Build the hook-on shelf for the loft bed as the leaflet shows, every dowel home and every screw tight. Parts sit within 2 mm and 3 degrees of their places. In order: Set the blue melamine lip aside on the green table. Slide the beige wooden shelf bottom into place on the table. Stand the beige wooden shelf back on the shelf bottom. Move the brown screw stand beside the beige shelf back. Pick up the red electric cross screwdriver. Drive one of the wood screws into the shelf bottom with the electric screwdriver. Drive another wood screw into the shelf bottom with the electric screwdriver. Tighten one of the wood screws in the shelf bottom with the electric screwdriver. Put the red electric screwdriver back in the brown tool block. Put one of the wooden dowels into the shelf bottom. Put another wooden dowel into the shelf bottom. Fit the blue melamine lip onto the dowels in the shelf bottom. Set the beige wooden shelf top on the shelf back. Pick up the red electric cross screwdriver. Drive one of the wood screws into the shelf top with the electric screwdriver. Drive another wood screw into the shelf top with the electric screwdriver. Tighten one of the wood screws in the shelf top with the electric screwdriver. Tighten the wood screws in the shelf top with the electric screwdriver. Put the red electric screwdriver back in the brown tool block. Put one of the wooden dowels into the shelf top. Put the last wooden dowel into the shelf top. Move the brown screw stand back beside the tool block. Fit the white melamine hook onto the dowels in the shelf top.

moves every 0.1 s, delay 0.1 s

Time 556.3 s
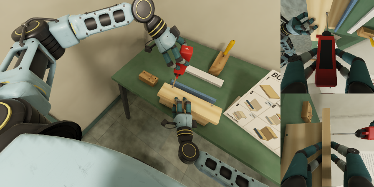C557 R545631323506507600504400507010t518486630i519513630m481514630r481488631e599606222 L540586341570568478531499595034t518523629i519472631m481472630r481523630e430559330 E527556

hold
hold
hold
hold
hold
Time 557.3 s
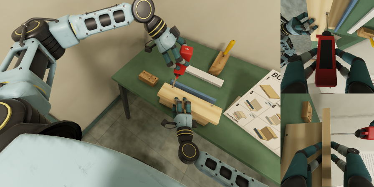C557 R545631323506507600504400507010t518486630i519513630m481514630r481488631e599606222 L540586341570568478531499595034t518523629i519472631m481472630r481523630e430559329 E527556

hold
hold
hold
hold
hold
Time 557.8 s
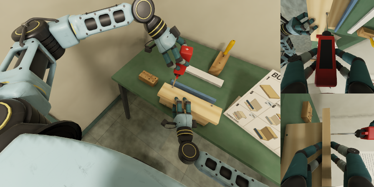C557 R545631323506507600504400507010t518486630i519513630m481514630r481488631e599606221 L540586341570568478531499595034t518523629i519472631m481472630r481523630e430559329 E527556

hold
hold
hold
hold
hold
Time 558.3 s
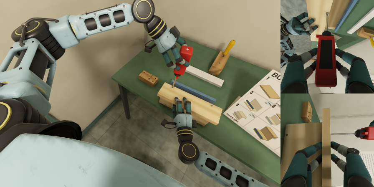C557 R545631323506507600504400507010t518486630i519513630m481514630r481488631e599606221 L540586341570568478531499595034t518523629i519472631m481472630r481523630e430559329 E527556

hold
hold
hold
hold
hold
